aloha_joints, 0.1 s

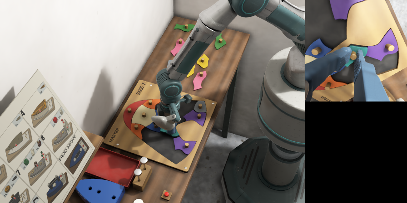R joints -41 41 107 5 32 1, 426 356 34, -3 4 -100, -57 82 5, 13. Torso joints 173. Camera 76 1197 1336, 28 -56 -78, -92 -39 -5
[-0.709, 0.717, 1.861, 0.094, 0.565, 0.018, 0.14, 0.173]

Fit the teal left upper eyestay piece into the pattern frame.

[-0.712, 0.723, 1.853, 0.085, 0.575, 0.030, 0.10, 0.173]
